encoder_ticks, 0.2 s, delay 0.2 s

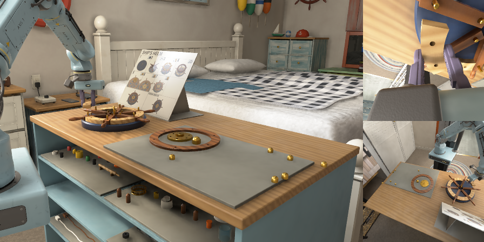R joints -57 47 -7 82 -10 60 -24, 424 475 80, 0 -1 -100, 82 -57 1, 28. Torso joints 505. Base. Camera 95 -767 332, 51 82 -25, 85 -53 1
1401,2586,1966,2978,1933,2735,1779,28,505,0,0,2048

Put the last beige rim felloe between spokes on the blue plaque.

1401,2591,1968,2976,1935,2729,1779,0,505,0,0,2048
